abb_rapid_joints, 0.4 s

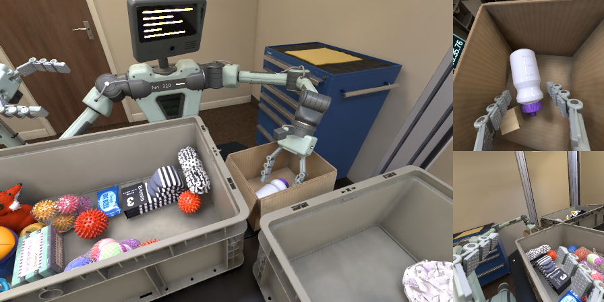R joints 36 46 30 116 -58 89 12, 416 -261 321, 35 93 -7, 84 -34 -43, 116. L joints 93 55 -82 89 -75 74 -34, 641 215 51, 24 -43 -87, -92 -40 -5, 78. Torso joints 232. Camera 963 -54 490, -74 26 -62, 34 94 -1
T_ROB_R: MoveAbsJ [36.5,46.3,30.0,115.7,-57.6,88.7,11.6], vmax, fine, tool0;
T_ROB_R: g_MoveTo 116.0;
T_ROB_L: MoveAbsJ [92.9,55.4,-82.3,89.1,-74.9,73.6,-34.1], vmax, fine, tool0;
T_ROB_L: g_MoveTo 78.0;
Set_torso [232.3];

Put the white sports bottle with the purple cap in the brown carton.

T_ROB_L: MoveAbsJ [99.1,56.1,-78.6,86.6,-71.7,82.9,-34.0], vmax, fine, tool0;
T_ROB_L: g_MoveTo 92.0;
